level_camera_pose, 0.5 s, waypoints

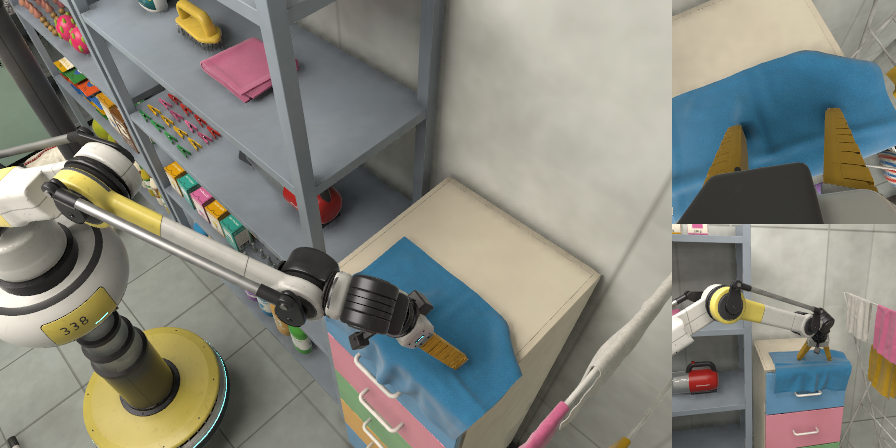R 110 900 467, 45 85 27, 51 0 -86, 111. Camera 1927, -6 78 63, 100 8 0
R528725367545585527551500414111

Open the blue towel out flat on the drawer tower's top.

R536725362552580530549500413111
